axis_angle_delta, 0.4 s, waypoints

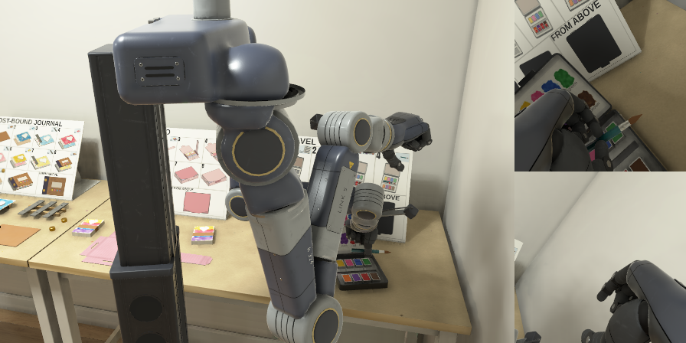R 406 29 397, 51 34 -79, 66 44 61, 25, tips 15 19 125, 15 75 125, 6 43 74, -10 40 66, -22 39 59. L 408 203 57, 4 -1 -100, -22 -98 0, 0, tips 18 -36 106, 19 -56 108, 7 -44 69, -9 -41 61, -22 -40 55. Base. Camera 35 -759 695, 8 92 -37, 100 -9 -2

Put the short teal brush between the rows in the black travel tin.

right position: 0.0 0.1 0.0; rotation: -0.65 0.26 -0.71 0.8; thumb: 0.0 0.0 0.0; index: 0.0 0.0 0.0; middle: 0.0 0.1 0.0; ring: 0.0 0.0 0.0; little: 0.1 0.0 0.0
left position: -3.1 -0.8 -1.9; rotation: 0.00 -0.01 1.00 12.6; thumb: -0.1 -0.1 -0.1; index: 0.0 0.2 -0.1; middle: 0.0 0.1 0.1; ring: 0.0 0.1 0.0; little: 0.0 0.0 0.0
base: 0.0 0.0 0.0
